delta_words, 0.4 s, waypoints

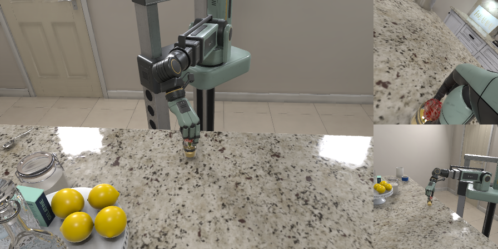R -9 592 733, 0 100 0, 49 0 -87, 22, tips 15 21 125, 15 72 126, 6 44 67, -10 41 60. Camera 670, -2 59 81, 100 3 0

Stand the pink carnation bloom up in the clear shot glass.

R open 9t500493500i500507500m500500503r500500502
